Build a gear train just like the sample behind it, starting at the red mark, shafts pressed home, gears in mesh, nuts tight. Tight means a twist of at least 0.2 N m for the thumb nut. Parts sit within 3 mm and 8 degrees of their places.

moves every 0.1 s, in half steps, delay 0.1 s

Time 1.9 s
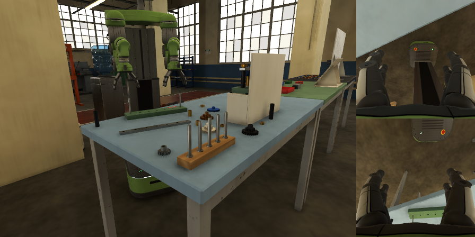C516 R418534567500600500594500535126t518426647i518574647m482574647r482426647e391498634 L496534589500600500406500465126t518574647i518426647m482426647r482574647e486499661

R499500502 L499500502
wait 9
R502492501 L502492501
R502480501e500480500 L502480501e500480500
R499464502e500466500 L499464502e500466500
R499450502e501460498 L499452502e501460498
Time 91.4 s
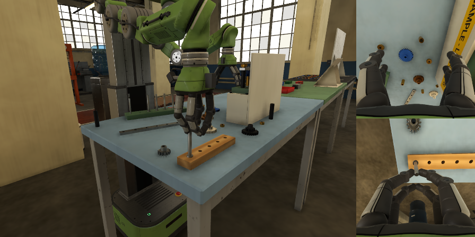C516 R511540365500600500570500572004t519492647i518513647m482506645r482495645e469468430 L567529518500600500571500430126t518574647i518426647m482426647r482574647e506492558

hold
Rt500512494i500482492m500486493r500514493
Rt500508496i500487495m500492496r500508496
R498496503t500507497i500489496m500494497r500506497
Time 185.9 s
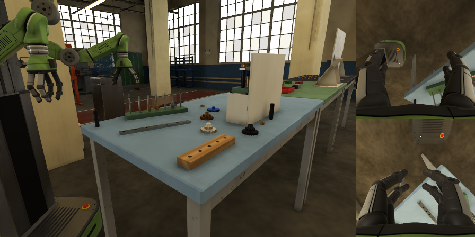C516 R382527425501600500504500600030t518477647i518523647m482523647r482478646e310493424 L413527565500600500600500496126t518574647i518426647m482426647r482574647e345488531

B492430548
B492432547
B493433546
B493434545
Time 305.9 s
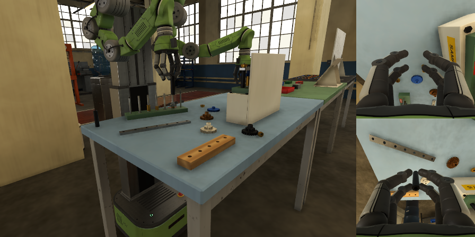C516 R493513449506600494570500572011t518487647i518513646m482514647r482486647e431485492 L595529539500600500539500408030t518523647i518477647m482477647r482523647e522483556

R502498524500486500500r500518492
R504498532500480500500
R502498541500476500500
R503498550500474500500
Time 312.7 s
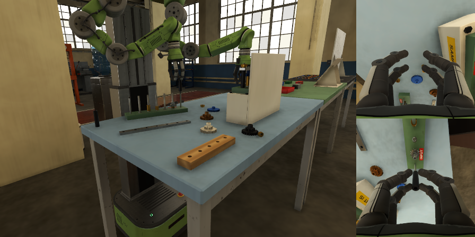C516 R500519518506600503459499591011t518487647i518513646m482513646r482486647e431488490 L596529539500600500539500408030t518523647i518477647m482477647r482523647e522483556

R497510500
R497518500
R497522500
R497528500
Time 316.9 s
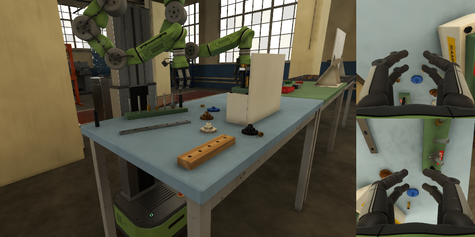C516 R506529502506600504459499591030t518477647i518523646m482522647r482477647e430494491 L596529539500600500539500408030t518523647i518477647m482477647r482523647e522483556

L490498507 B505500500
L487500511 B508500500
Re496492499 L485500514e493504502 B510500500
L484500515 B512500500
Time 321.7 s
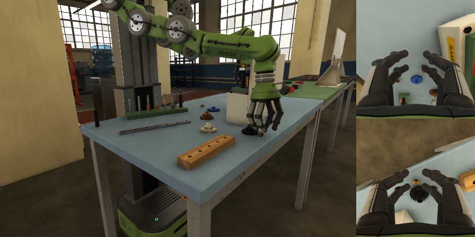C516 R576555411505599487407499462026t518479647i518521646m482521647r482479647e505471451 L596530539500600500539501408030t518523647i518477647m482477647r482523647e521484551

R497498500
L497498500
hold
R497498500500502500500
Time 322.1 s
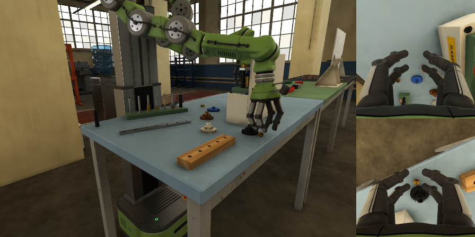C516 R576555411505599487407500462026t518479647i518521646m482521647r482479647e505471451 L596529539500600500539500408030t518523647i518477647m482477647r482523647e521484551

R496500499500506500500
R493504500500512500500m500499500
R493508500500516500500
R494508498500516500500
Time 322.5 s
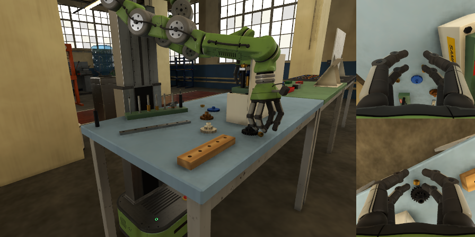C516 R575556411504599487405500470026t518479647i518521646m482521647r482479647e506471451 L596529539500600500539500408030t518523647i518477647m482477647r482523647e521484551

R494506498500516500500
R493508500500514500500t500501500
R494510501498510499500i500499500
R494510501
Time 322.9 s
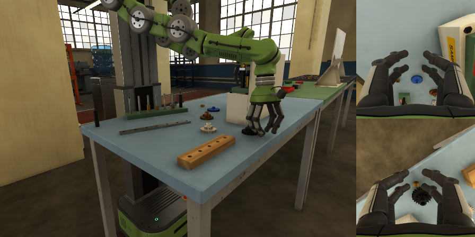C516 R575559410502599486402500480025t518480647i518521646m482521647r482479647e507471450 L596530539500600500539500408030t518523647i518477647m482477647r482523647e521484551

R494510501
R496510499
hold
R497500500
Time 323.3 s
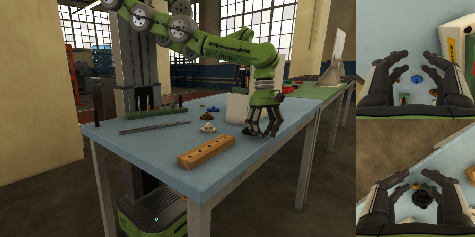C516 R575561410502599486402500480024t518480647i518520646m482521647r482479647e508470450 L596529539500600500539500408030t518523647i518477647m482477647r482523647e521484551

hold
hold
hold
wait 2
R493498502
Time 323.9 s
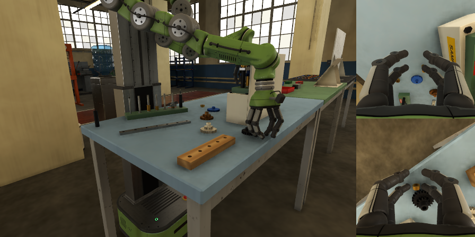C516 R575561410503599486402500480024t518480647i518520646m482521647r482480647e508470450 L596529539500600500539500408030t518523647i518477647m482477647r482523647e521484551

hold
hold
hold
Re498504499
R494498501t500503500i500498500m500497500r500503500
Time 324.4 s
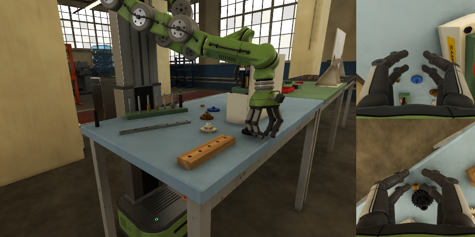C516 R575561410503599486402500480024t518480647i518520646m482520646r482480647e508471450 L596529539500600500539500408030t518523647i518477647m482477647r482523647e521484551

Rt500505500i500496500m500495500r500505500
Rt500505500i500496500
Rt500504500i500496500m500495500r500505500
R494498501i500498500m500498500r500502500
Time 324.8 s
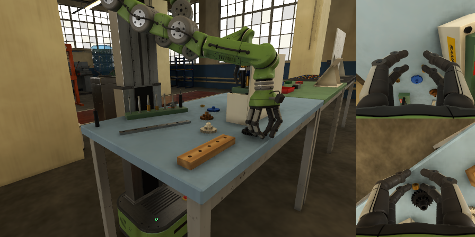C516 R575561410503599486402500480016t518485647i518517646m482516646r482484647e507472450 L596529539500600500539500408030t518523647i518477647m482477647r482523647e521484551

Rt500505498i500493498m500493498r500507498
Rt500508496i500488495m500487495r500513495
Rt500509496i500487495m500486494r500514494
Rt500497502i500503502m500499500r500501500
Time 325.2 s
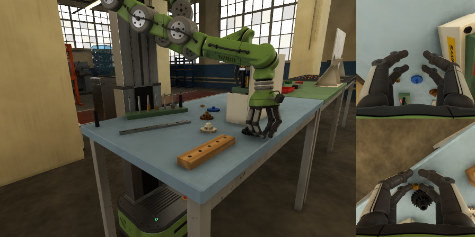C516 R574561410503599486402500480001t518491644i518508644m482514646r482486646e507472450 L596529539500600500539500408030t518523647i518477647m482477647r482523647e521484551

Rt500494503i500507504
hold
Rm500498500r500502500
hold
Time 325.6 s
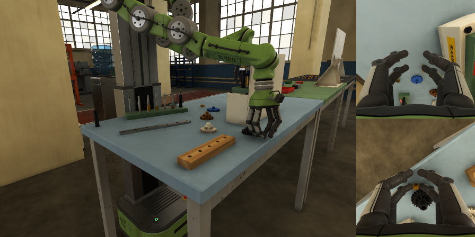C516 R575561410503599486402500480010t518487647i518513647m482515647r482485647e507472450 L596529539500600500539500408030t518523647i518477647m482477647r482523647e521484551

Rr500503500
R494496501m500497500
R494494501
R497490500m500496499r500504499
R497484500
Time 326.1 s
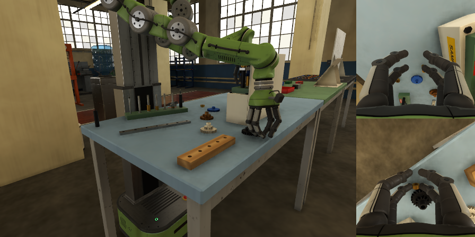C516 R574560410503599486402500480010t518487647i518513647m482515648r482485648e507472451 L596529539500600500539500408030t518523647i518477647m482477647r482523647e521484551

R496482502
R496482502m500496498
R497482500r500505498
R497482500m500495498
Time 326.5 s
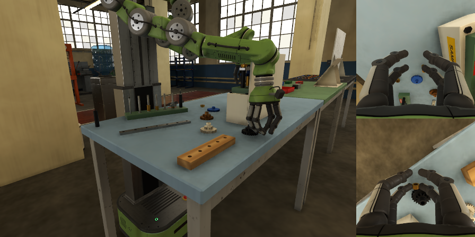C516 R575557410503599486402500480010t518487647i518513647m482515647r482485647e505473451 L596529539500600500539500408030t518523647i518477647m482477647r482523647e521484551

hold
Rr500505498
hold
hold
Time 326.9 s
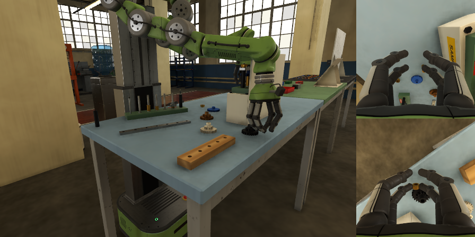C516 R575556410503599486402500480010t518487647i518513647m482515647r482486647e505473451 L596529539500600500539500408030t518523647i518477647m482477647r482523647e521484551

R492488497m500494498
R489476495r500506498
R483470493
R474470491r500506497
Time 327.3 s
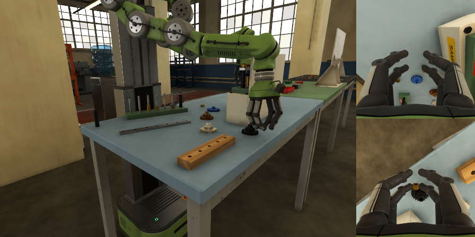C516 R573552409503599486402500480011t518487647i518513647m482515647r482486647e503474452 L596530539500600500539501408030t518523647i518477647m482477647r482523647e521484551

R462476492496498499500m500493497
R452486495494494498500
R445492494491494498500
R443492493491494498500e449542519
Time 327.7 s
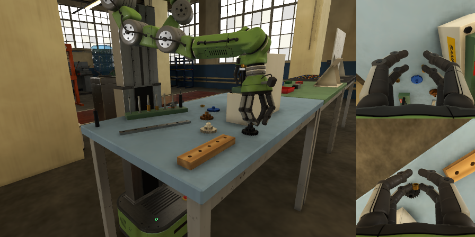C516 R563548407505598481403501476011t518487647i518513647m482514646r482485646e492481455 L596529539500600500539500408030t518523647i518477647m482477647r482523647e521484551

R445494494491494498500m500493498r500507498
R446494495491494498500
R445496494491494498500
R444500496488494499500r500508498
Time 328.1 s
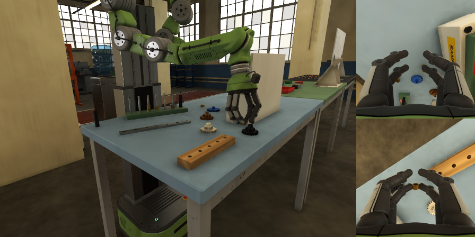C516 R553547406508597475404501472011t518487647i518513647m482514647r482485647e480489460 L596529539500600500539501408030t518523647i518477647m482477647r482523647e521484551

R446502500484494495500
R449504502479492492500
R449506502477492491500m500492497
R450508503477492491500r500508497
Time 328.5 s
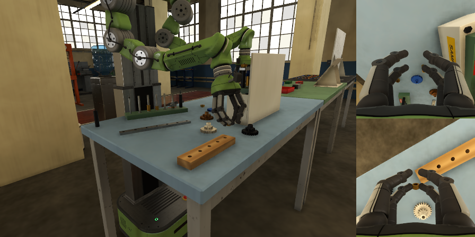C516 R541548405516591461406502466011t518487647i518513647m482514647r482486647e466496468 L596529539500600500539500408030t518523647i518477647m482477647r482523647e521484551

R452510502475492489500
R452512502475492489500
R450510501475492489500
R449510502475492489500r500509497
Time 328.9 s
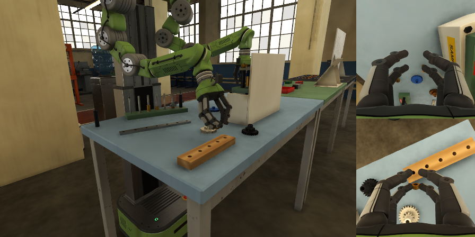C516 R532549405525582449408503460011t518487647i518513647m482514647r482486647e450502477 L596529539500600500539501408030t518523647i518477647m482477647r482523647e521484551

R449508502475492489500
R449510502475492489500
R450510501475492489500m500491497
R452510502477492491500
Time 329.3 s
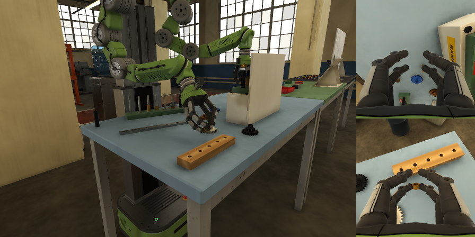C516 R522551405534570437411502454011t518487647i518513647m482514647r482486647e435505486 L595529539500600500539500408030t518523647i518477647m482477647r482523647e521484551

R454510501477492491500
R459512502475492489500
R468516504477496491500
R476518505482498491500
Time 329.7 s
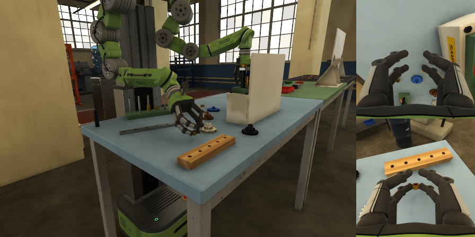C516 R513553405542556428413500450011t518487647i518513647m482514647r482486647e425505494 L595529539500600500539500408030t518523647i518477647m482477647r482523647e521484551

R486516505486498492500r500509496
R494514505490500493500r500510496
R498510503494500495500m500490497
R499508502
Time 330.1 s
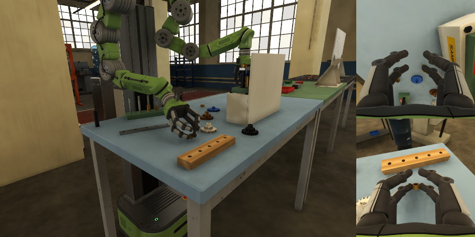C516 R512556406545548425414500449011t518487647i518513647m482514647r482486647e422507495 L596529539500600500539500408030t518523647i518477647m482477647r482523647e521484551

R497506500498500499500m500490496
R497506500
R497506500
R499506502m500490496
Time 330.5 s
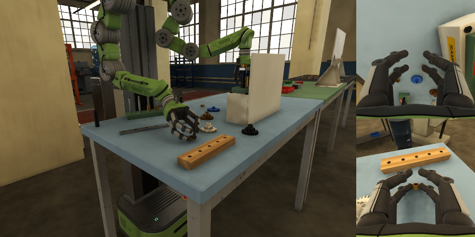C516 R512558406545548424414501449011t518487647i518513647m482514647r482486647e422507495 L595529539500600500539500408030t518523647i518477647m482477647r482523647e521484551

hold
hold
Rm500489496
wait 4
R500498500
hold
hold
hold
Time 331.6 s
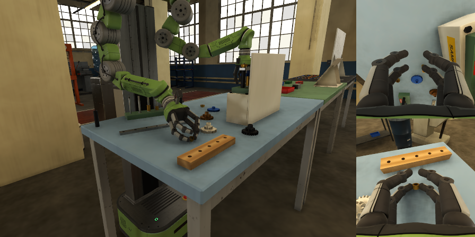C516 R512558406545548424414501449011t518487647i518513647m482514647r482486647e422507495 L596529539500600500539500408030t518523647i518477647m482477647r482523647e521484551

R499502502
Rm500488495
R500502500
hold
Rr500511496
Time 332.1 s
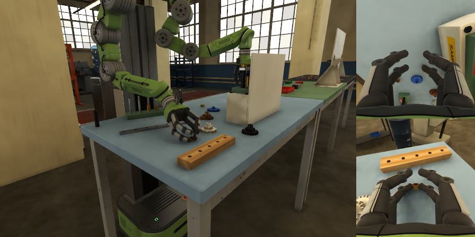C516 R512558406545548424414501449011t518487647i518513647m482514646r482486647e423507495 L595529539500600500539500408030t518523647i518477647m482477647r482523647e521484551

R497500500t500497500i500503500m500492496r500508497
Rt500491500i500509500m500498497r500501497
Rt500491500i500509500m500501497r500499498
Rm500503498r500497498
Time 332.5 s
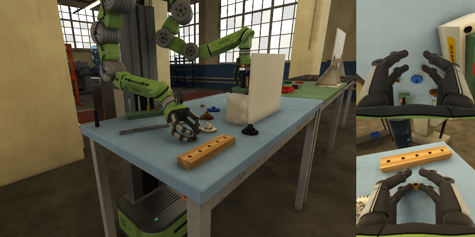C516 R512559406545548424414501449020t518482647i518518647m482514645r482485646e423507495 L596529539500600500539500408030t518523647i518477647m482477647r482523647e521484551

Rm500504499r500497499
Rm500505500r500496500
Rm500506502r500495502
Rr500495502
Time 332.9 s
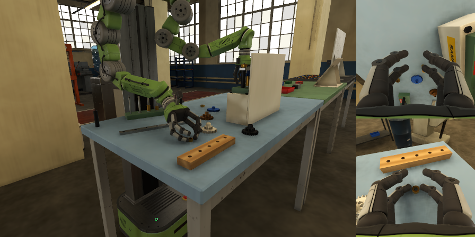C516 R512559406545548424414501449029t518477647i518523647m482519644r482481645e423507495 L596529539500600500539500408030t518523647i518477647m482477647r482523647e521484551

Rm500504502
R498496499503502502500
R498490499506504505500m500501501
R501486498514508508500
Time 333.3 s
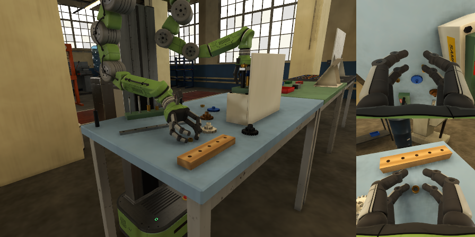C516 R512558406544549425413500450029t518477647i518523647m482523646r482478646e423507494 L595529539500600500539500408030t518523647i518477647m482477647r482523647e521484551

R501480498520510510500
R500480500525510511500
R499482502528512513500
R500488503531512512500
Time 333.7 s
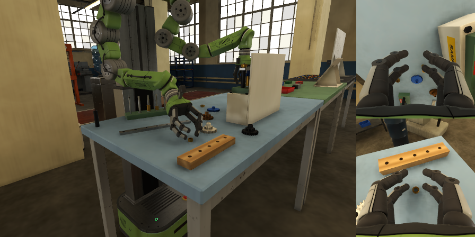C516 R512555406534563431410501456029t518477647i518523647m482523647r482477646e428505491 L596529539500600500539500408030t518523647i518477647m482477647r482523647e521484551

R501492506535512510500
R498496506535512510500
R498498506535514510500
R498498506535514510500
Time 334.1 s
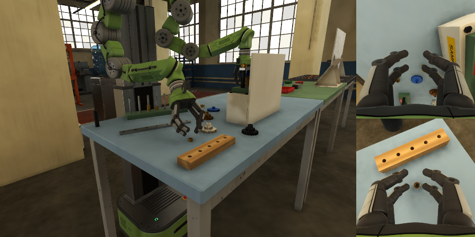C516 R512554408522583448406503466029t518477647i518523647m482523647r482477646e436503486 L596529539500600500539500408030t518523647i518477647m482477647r482523647e521484551

R497498508535512510500
R497500508536512509500
R495500506536512509500
R495500506533512509500
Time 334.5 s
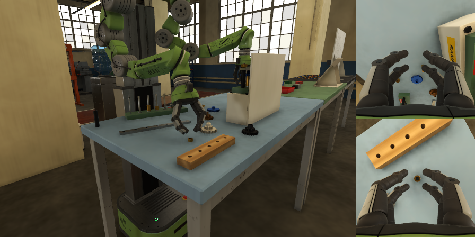C516 R511555409513593467403504475029t518477647i518523647m482523647r482477646e445500479 L596529539500600500539500408030t518523647i518477647m482477647r482523647e521484551

R495500506533514509500
R498500506533514509500
R498500506533512509500
R498500503528510508500
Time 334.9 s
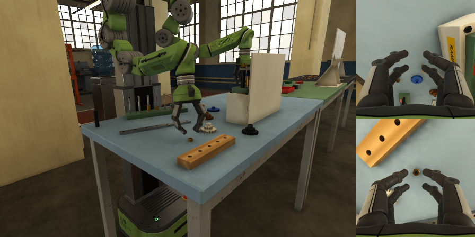C516 R511555411504599489401502485029t518477647i518523647m482523647r482477646e453497470 L596529539500600500539500408030t518523647i518477647m482477647r482523647e521484551

R498500503522508507500
R498506503514504505500
R496512505506502502500
R496510505
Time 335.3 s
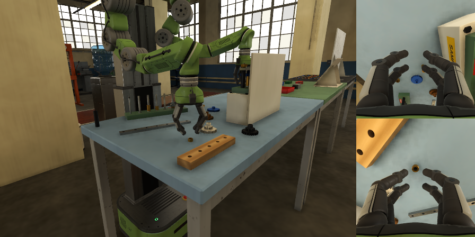C516 R511556412499600504401500490029t518477647i518523647m482523647r482477646e457495465 L596529539500600500539501408030t518523647i518477647m482477647r482523647e521484551

hold
hold
hold
R500506500
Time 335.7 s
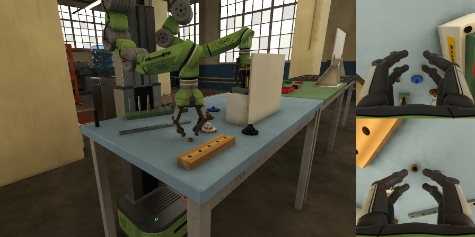C516 R510557413499600504400500490029t518477647i518523647m482523647r482477646e457495466 L596529539500600500539500408030t518523647i518477647m482477647r482523647e521484551

R500512500
R499514502
R499514502
R499514502
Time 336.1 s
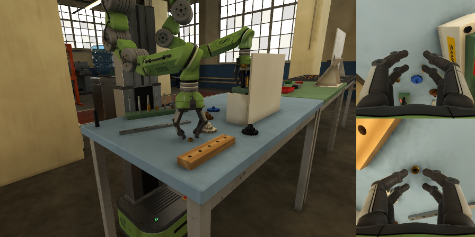C516 R511560413499600504400500490029t518477647i518523647m482523647r482477646e457496466 L596529539500600500539501408030t518523647i518477647m482477647r482523647e521484551

R499512502
hold
hold
hold
Rt500505500i500495500m500495500r500505500
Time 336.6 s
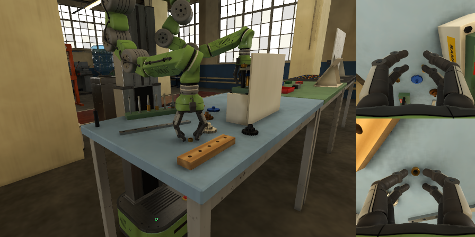C516 R511562413499600503400500490029t518477647i518523646m482523647r482477646e457497466 L596529539500600500539500408030t518523647i518477647m482477647r482523647e521484551

hold
Rt500505500m500495500
Rt500505500i500495500m500495500r500505500
Rt500505500i500495500m500495500r500505500
hold
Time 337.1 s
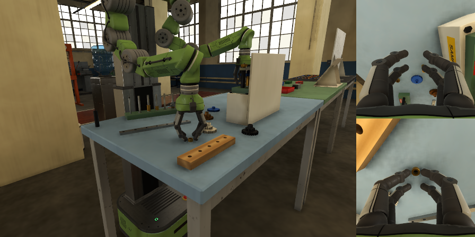C516 R511562413499600503400500490016t518484647i518517646m482516647r482484647e457497466 L596529539500600500539500408030t518523647i518477647m482477647r482523647e521484551

Rt500503499i500495498m500494498r500505498
Rt500507497i500489496m500489496r500510496
Rt500510495i500484493m500486493r500513494
R496500502m500489495
